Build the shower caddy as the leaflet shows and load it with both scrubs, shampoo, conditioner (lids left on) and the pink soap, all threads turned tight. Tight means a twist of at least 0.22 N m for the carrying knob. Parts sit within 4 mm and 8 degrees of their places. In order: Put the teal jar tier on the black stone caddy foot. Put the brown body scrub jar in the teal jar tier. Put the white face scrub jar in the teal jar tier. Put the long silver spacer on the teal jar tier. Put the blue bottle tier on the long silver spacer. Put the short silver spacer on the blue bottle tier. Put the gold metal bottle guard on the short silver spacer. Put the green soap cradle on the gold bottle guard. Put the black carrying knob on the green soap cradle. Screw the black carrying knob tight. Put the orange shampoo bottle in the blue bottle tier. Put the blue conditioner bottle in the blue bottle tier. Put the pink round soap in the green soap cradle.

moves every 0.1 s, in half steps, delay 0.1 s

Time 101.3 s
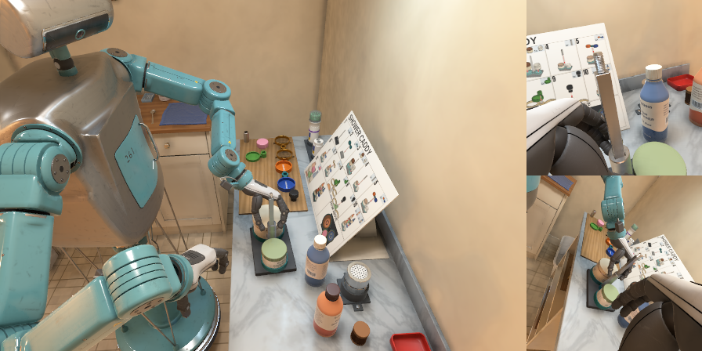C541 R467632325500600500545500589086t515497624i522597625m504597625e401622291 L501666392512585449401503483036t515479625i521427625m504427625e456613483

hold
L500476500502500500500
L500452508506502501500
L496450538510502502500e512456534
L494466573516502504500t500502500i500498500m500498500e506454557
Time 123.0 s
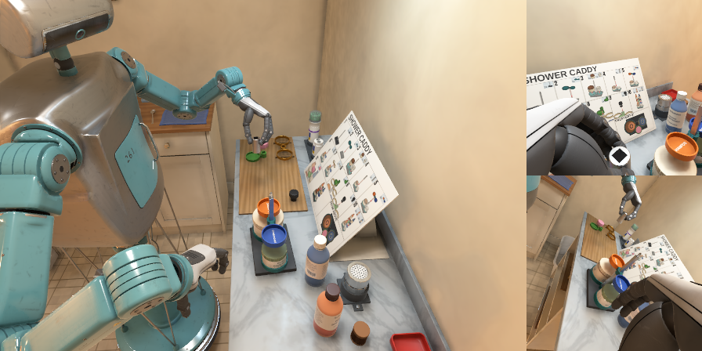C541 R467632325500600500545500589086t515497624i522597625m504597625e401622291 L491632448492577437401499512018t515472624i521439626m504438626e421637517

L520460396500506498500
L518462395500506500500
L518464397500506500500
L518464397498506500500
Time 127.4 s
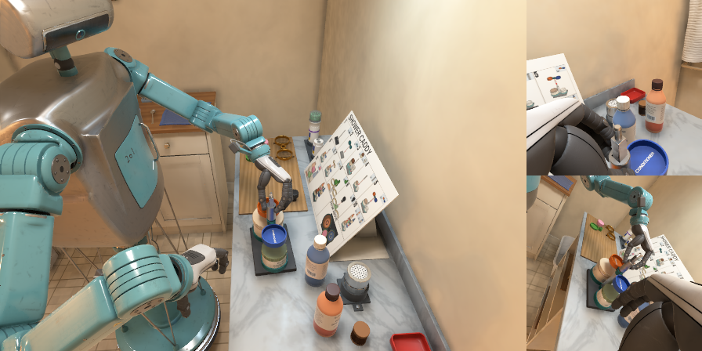C541 R467632325500600500545500589086t515497624i522597625m504597625e401622291 L502649392484581444404500527019t516473624i521439625m504438625e445631484

Lt500501500i500499500m500498500
Lt500502500i500498500m500498500
Lt500502500i500497500m500497500
Lt500505500i500493500m500493500
L500500500t500505500i500491500m500491500
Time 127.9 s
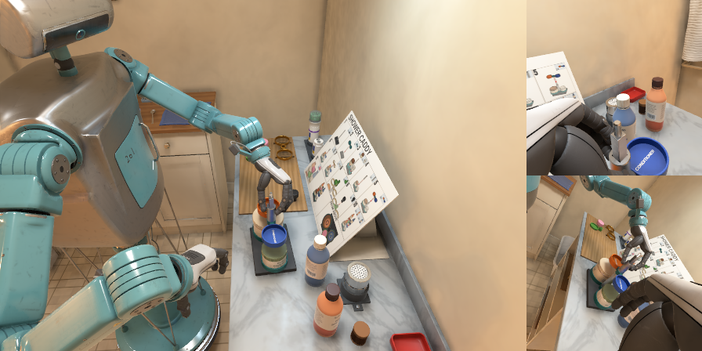C541 R467632325500600500545500589086t515497624i522597625m504597625e401622291 L502649392484581444404500527025t516476624i522436625m504435625e445631484

Lt500503500
hold
hold
hold
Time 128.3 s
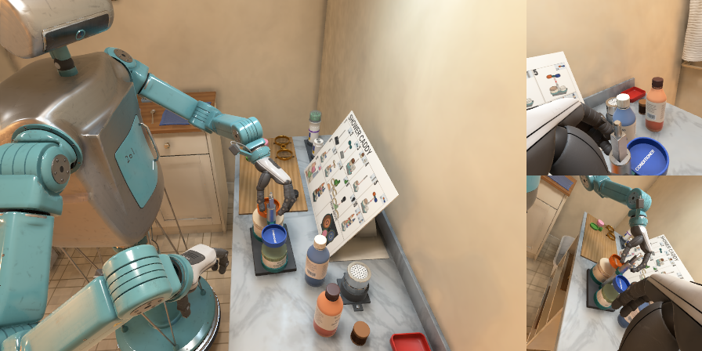C541 R467632325500600500545500589086t515497624i522597625m504597625e401622291 L502649392484581444404500527037t516479624i522427625m504427625e445631484

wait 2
L503476511504498499500
L506458526509498498500e518472517
L512466557513498497500
L517492587517496496500t500501500i500499500
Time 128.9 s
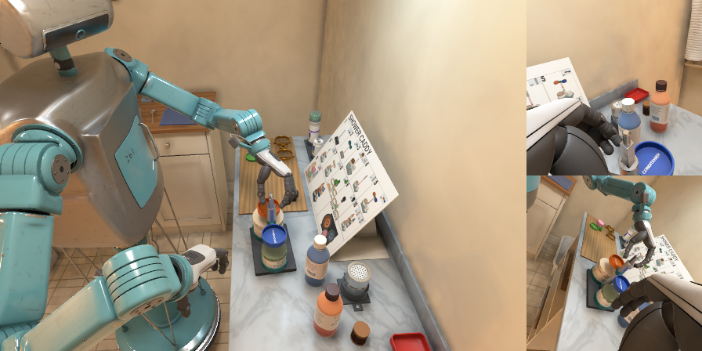C541 R467632325500600500545500589086t515497624i522597625m504597625e401622291 L503644396485584447403500526037t516479624i522427625m504427625e447628485

L521508604516496496500
L520516608514496495500
L518522608513496497500
L516524607515496498500
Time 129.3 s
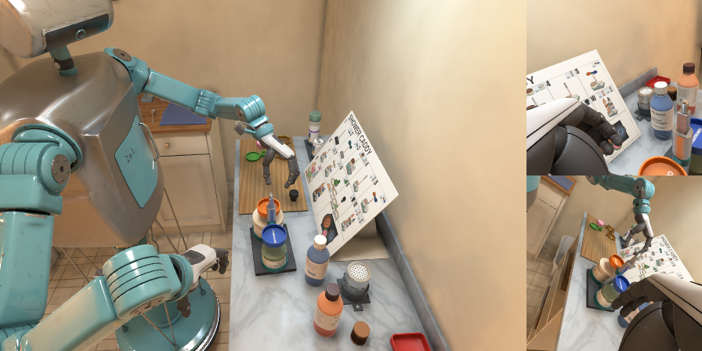C541 R467632326500600500545500589086t515497624i522597625m504597625e401622291 L507646418490589456403500523038t515480624i522427625m504427625e445626498

L514524607513498497500
L512524608513498497500e471486565
L512526608513498499500e470484562
L512524608511496499500e469486556
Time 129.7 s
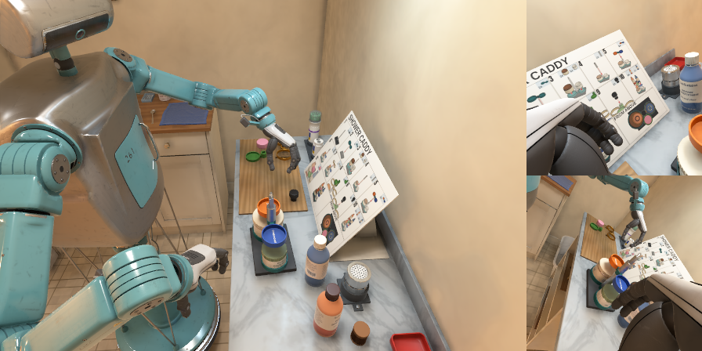C541 R467632326500600500545500589086t515497624i522597625m504597625e401622291 L510651441492593465402500521038t515480624i522427625m504427625e439624511

L510526608511496499500e466488553
L508526607511498497500
L508526607511498497500
L507526609511496499500
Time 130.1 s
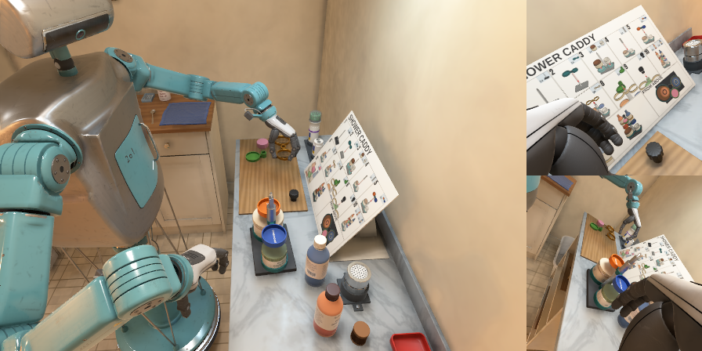C541 R467632326500600500545500589086t515497624i522597625m504597625e401622291 L512657464495596472402500519038t515480624i522427625m504427625e432622523

L508528607513496499500
L506528607513498497500
L506528607513498497500
L506530607513496497500
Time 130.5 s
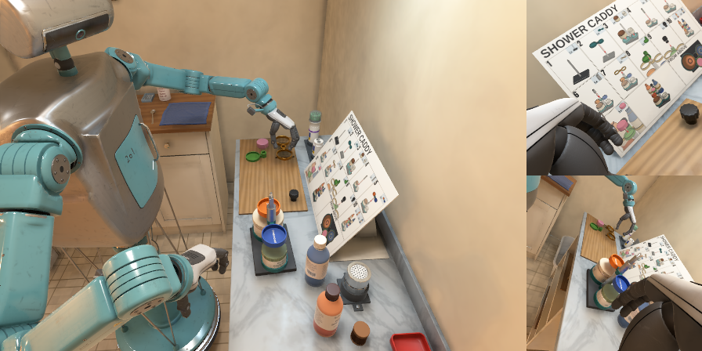C541 R467632325500600500545500589086t515497624i522597625m504597625e401622291 L513662487497598480402500517038t515480624i522427625m504427625e426619530

L506532605515496498500
L506532605515496498500
L505536600517496498500
L505542592517496498500
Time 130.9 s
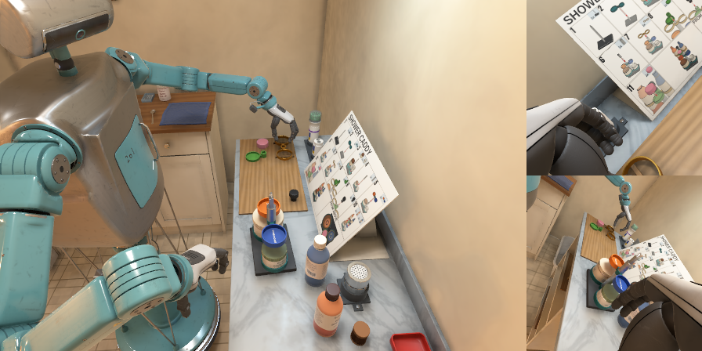C541 R467632325500600500545500589086t515497624i522597625m504597625e401622291 L515670512499600492401500514038t515480624i522427625m504427625e421617534

L503550561515496498500
L501552527511496499500
L500534506506498500500
hold
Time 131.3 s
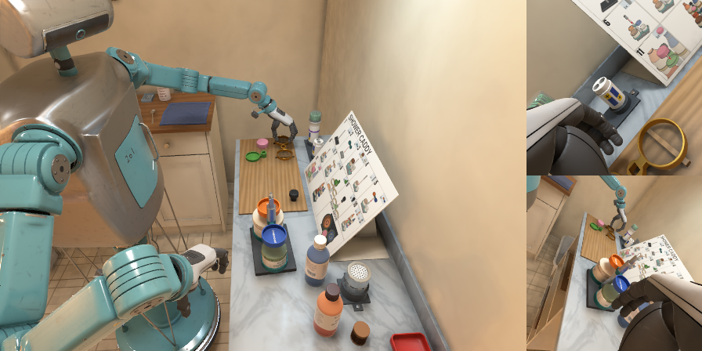C541 R467632326500600500545500589086t515497624i522597625m504597625e401622291 L515679520500600499401500512038t515480624i522427625m504427625e421619534

L500502500
hold
hold
L500520498
L500540498t500497500i499503500m500503500e504508491
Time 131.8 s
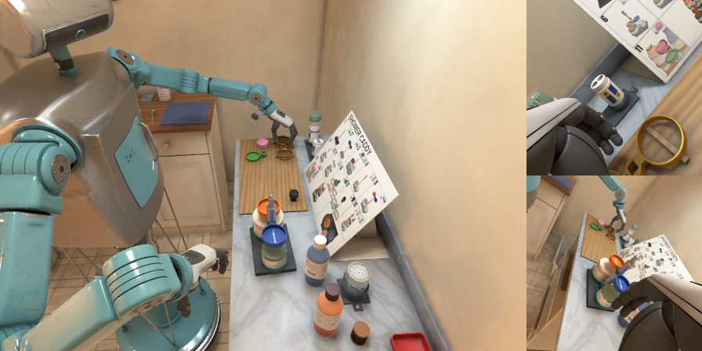C541 R467632325500600500545500589086t515497624i522597625m504597625e401622291 L515680520500600500401500512038t515480624i522427625m504427625e421619533

L500544500i499502500m500501500
L502534500t500493499i500504499m500503499
L498522500t499500500i500501500m500501500
Lt500497500i500503500m500502500
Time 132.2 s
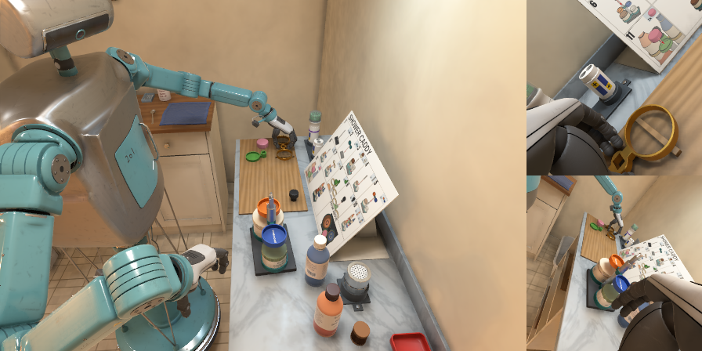C541 R467632326500600500545500589086t515497624i522597625m504597625e401622291 L515688520500600500401500512031t516476624i521430625m504429625e422621531

L500500502t500501500i500500501
Lt500497500i500501500
Lt500499500i500502500m500502500
Lt500496500i500505500m500505500
Lt500496500i500505500
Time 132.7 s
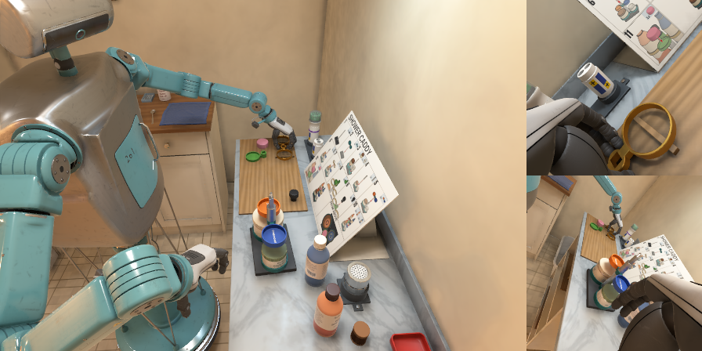C541 R467632325500600500545500589086t515497624i522597625m504597625e401622291 L515689520500600500401500512026t515474624i521433625m504432625e422622531

Li500505500m500505500
Lt500497500i500505500m500505500
Lt500501500i500501500m500505500
Lt500498499i500502499m500500499
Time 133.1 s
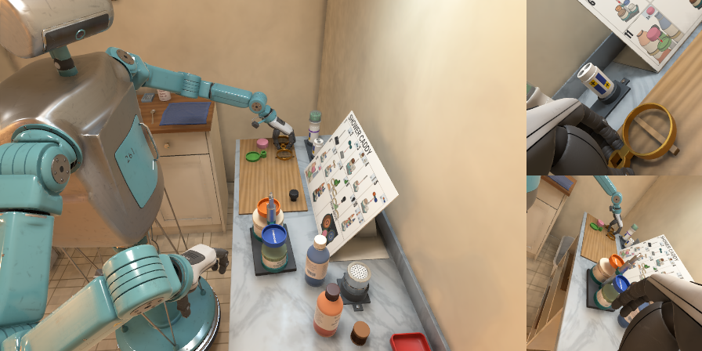C541 R467632325500600500545500589086t515497624i522597625m504597625e401622291 L515689520500600500401500512020t515472624i521437626m504437626e422622531

Lt500493498i500504499m501500499
Lt501489497i500505498m501501498
Lm500502499
Li500506498m500503499
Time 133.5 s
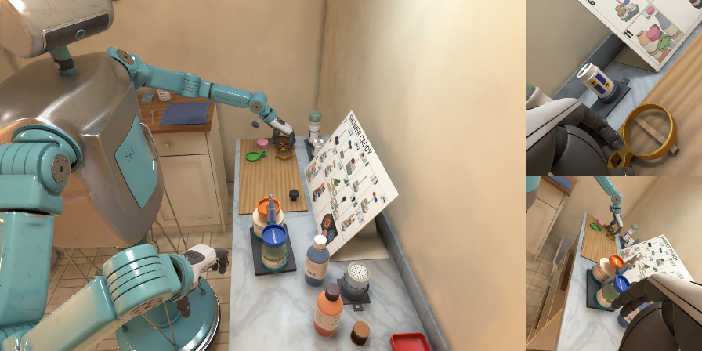C541 R467632326500600500545500589086t515497624i522597625m504597625e401622291 L515689520500600500401500512018t516470624i521437625m504436625e422622531

Lt500494499i499505499
hold
hold
Li500504499
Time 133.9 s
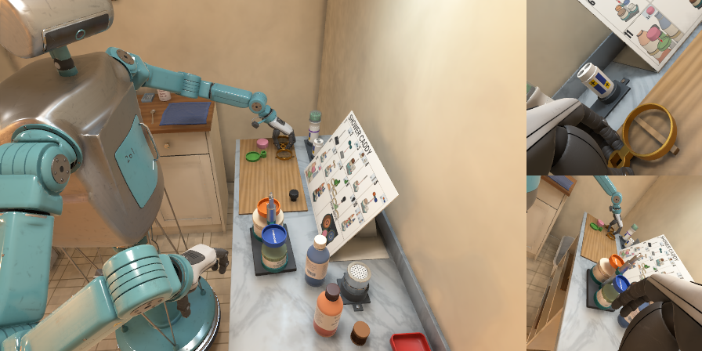C541 R467632325500600500545500589086t515497624i522597625m504597625e401622291 L515689520500600500401500512019t515471624i521438625m504437625e422622531

L500486498
L500462498
L502440484
L505428458500498500500
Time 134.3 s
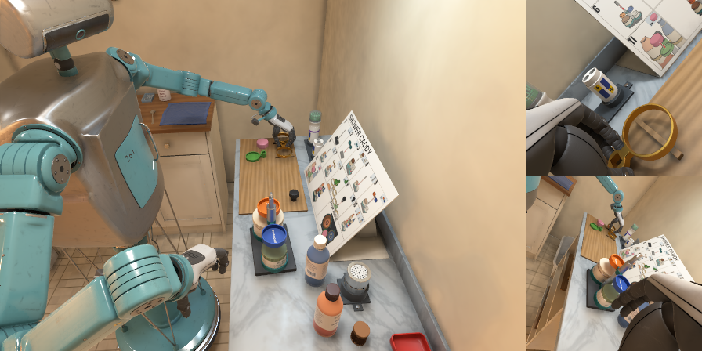C541 R467632326500600500545500589086t515497624i522597625m504597625e401622291 L515684520500600500401500512018t515471624i521438625m504437625e422621532

L507428432
L509432418t501492498i500505498
L506438411t501490497
L505438408500498500500t501489497i499506498m500503499
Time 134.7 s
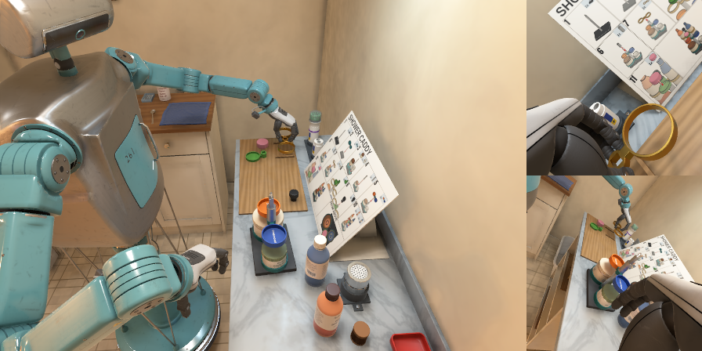C541 R467632325500600500545500589086t515497624i522597625m504597625e401622291 L516669505500600500401500511018t515471624i521438625m504437625e423618532

L503440408
L503442408
L501444407
L499444407500500500500
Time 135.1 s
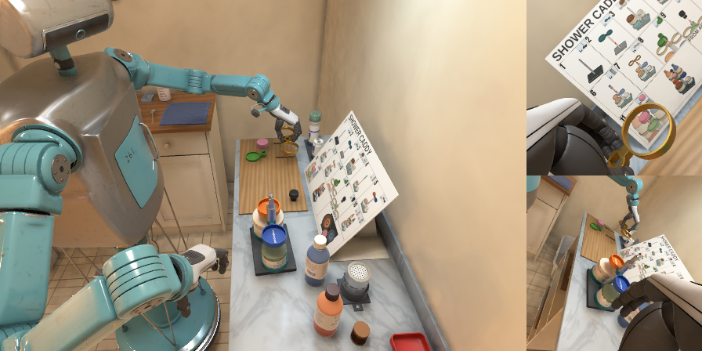C541 R467632326500600500545500589086t515497624i522597625m504597625e401622291 L517657486500600500401500510018t515470624i521438625m504437625e430618528

L495444406500498500500e545488460
L493444405
L491446405
L491448407
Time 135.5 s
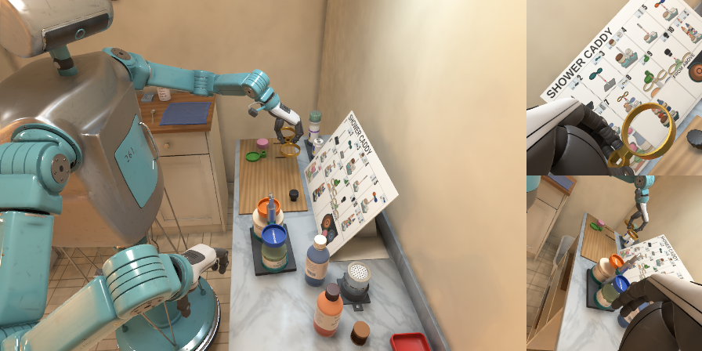C541 R467632326500600500545500589086t515497624i522597625m504597625e401622291 L516644464500600500400500509018t515470624i521438625m504437625e442615516

L487450404500498500500
L485452403
L482456400
L482460400500498500500
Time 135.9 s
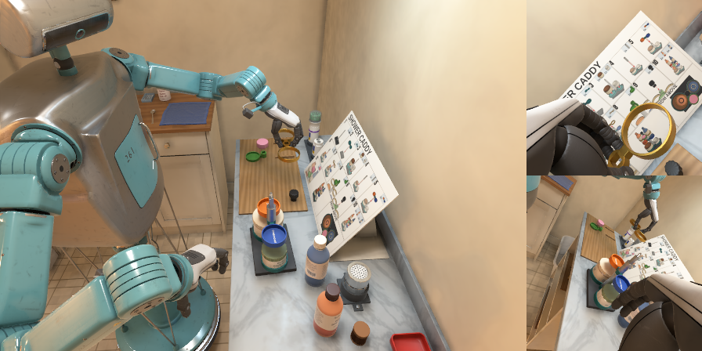C541 R467632326500600500545500589086t515497624i522597625m504597625e401622291 L513635447500600500400500508018t515470624i521438625m504437625e449614507

L480466400e536478424
L479470398e533464428
L477472397e531446434
L477474397500498500500e526446430
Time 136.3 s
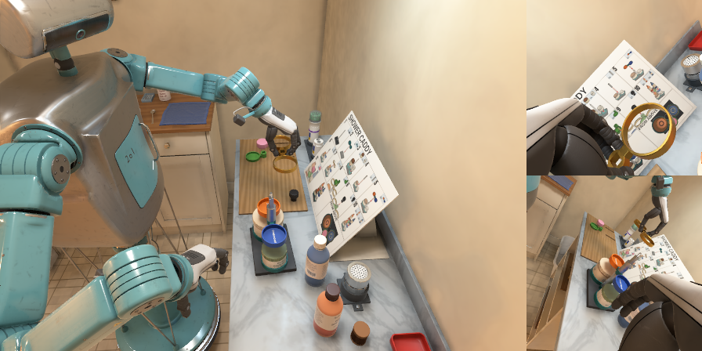C541 R467632325500600500545500589086t515497624i522597625m504597625e401622291 L509628425500600500400500507018t515470624i521438625m504437625e456609491

L475480397e518460420
L473486396e510470412
L472492398498498500500e506462419
L475500405e504448429
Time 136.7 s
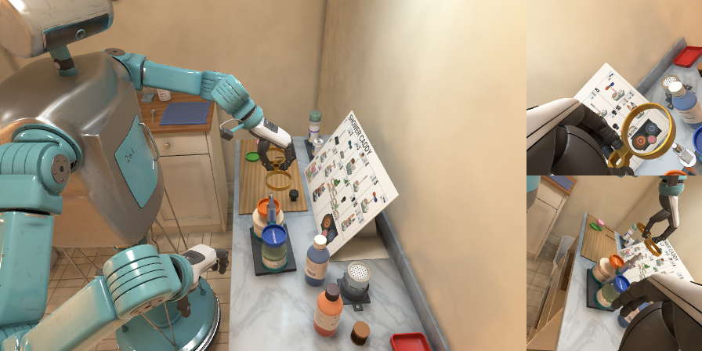C541 R467632325500600500545500589086t515497624i522597625m504597625e401622291 L503624401500600500400500505018t515470624i521438625m504437625e460597470

L483514430500498500500e501454449
L490530465e500474477
L498532491e500492498
Le501498504
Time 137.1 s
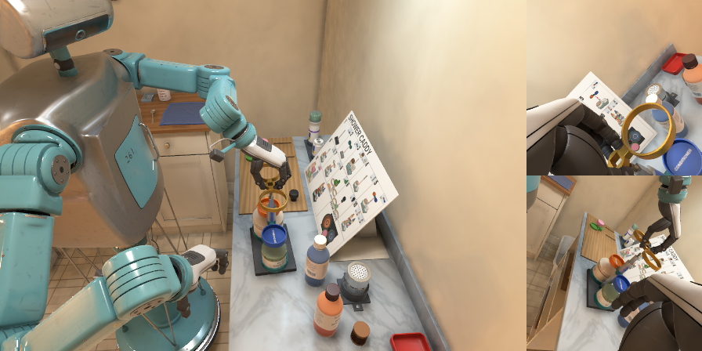C541 R467632325500600500545500589086t515497624i522597625m504597625e401622291 L501628391500600501400500504018t515470624i521438625m504437625e460591463

hold
hold
L498500500
L500504500
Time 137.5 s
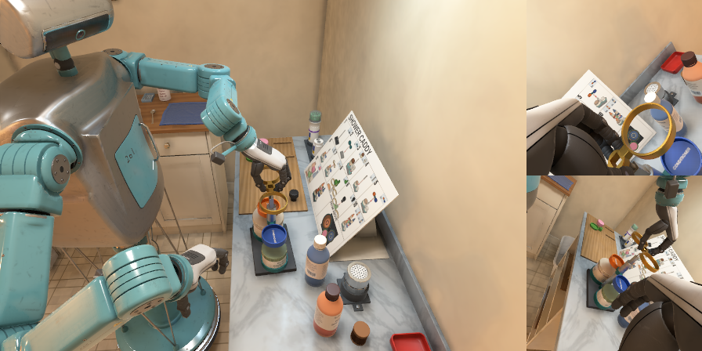C541 R467632325500600500545500589086t515497624i522597625m504597625e401622291 L501630392500600500400500504018t515470624i521438625m504437625e461591464

L500510498
L500512498500498498500e500498500
L500512498e500496500
L500510498e500496502
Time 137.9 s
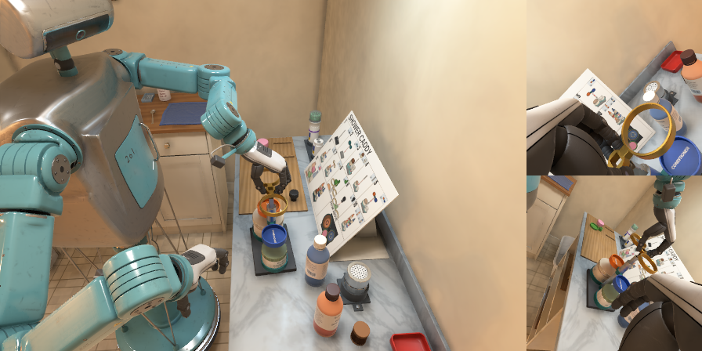C541 R467632325500600500545500589086t515497624i522597625m504597625e401622291 L501632391501600501400501504018t515470624i521438625m504437625e461591464

L500512500e500500502
L500512500e500500502
L500510500e500500500
L500510500e500500500
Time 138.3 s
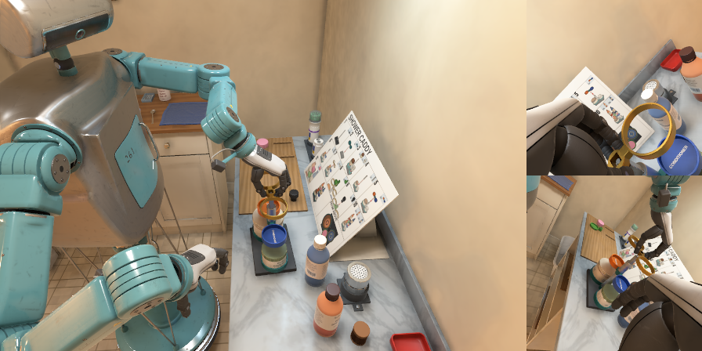C541 R467632326500600500545500589086t515497624i522597625m504597625e401622291 L501634391501600501400501504018t515470624i521438625m504437625e461591464

L500512500e500502500
L502512500
L500512500
L500512500
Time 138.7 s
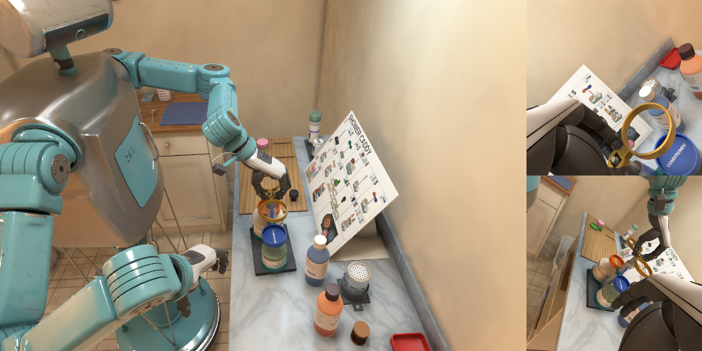C541 R467632326500600500545500589086t515497624i522597625m504597625e401622291 L501636391501600501400501504018t515470624i521438625m504437625e460591464

L500510500
hold
hold
hold
L500514500
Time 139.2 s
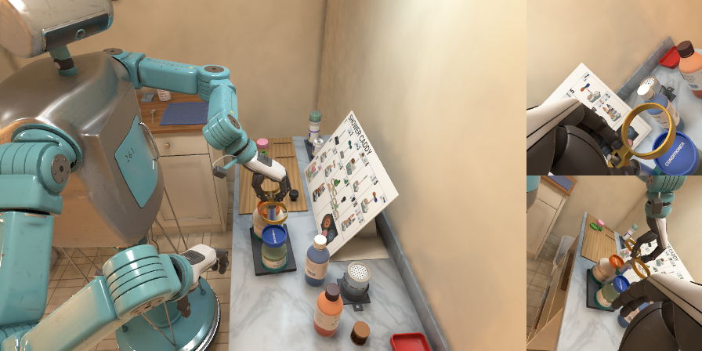C541 R467632326500600500545500589086t515497624i522597625m504597625e401622291 L501638391501600501400501504018t515470624i521438625m504437625e460592464

L500528500
L500532500
L500524500t501493498i500505499m500503499
L498514500t500498500i500502500m500501500
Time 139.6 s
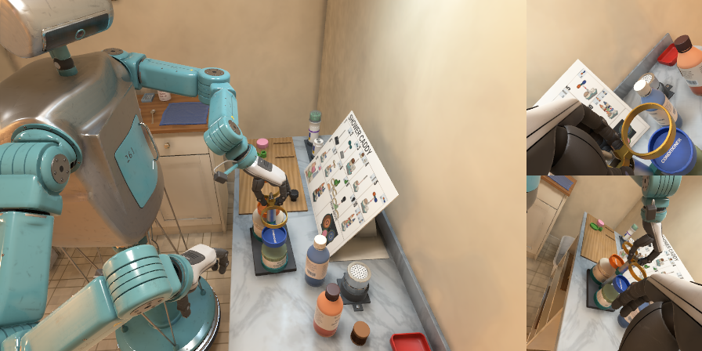C541 R467632325500600500545500589086t515497624i522597625m504597625e401622291 L501643391501600501400501504018t515470624i521437625m504437625e460595464

L500506500t500501500i500499500m500499500
Lt500501500i500499500m500499500
Lt500502500i500498500m500498500
Lt500502500i500497500m500497500
